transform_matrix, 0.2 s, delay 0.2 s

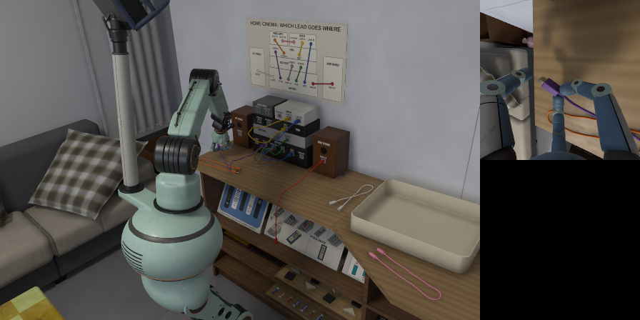R 534 443 39, 22 41 -88, -43 -77 -47, 34, tips 0 -56 147, 9 3 136, -9 2 136. Base. Camera -691 -986 923, 62 64 -45, 69 -72 -7
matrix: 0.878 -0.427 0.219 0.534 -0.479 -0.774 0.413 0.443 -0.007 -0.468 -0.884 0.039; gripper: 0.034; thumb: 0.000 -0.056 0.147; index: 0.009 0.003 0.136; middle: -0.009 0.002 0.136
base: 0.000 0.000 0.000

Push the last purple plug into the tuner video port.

matrix: 0.877 -0.382 0.291 0.535 -0.480 -0.687 0.546 0.442 -0.009 -0.618 -0.786 0.046; gripper: 0.016; thumb: 0.000 -0.052 0.147; index: 0.003 0.002 0.132; middle: -0.003 0.001 0.133
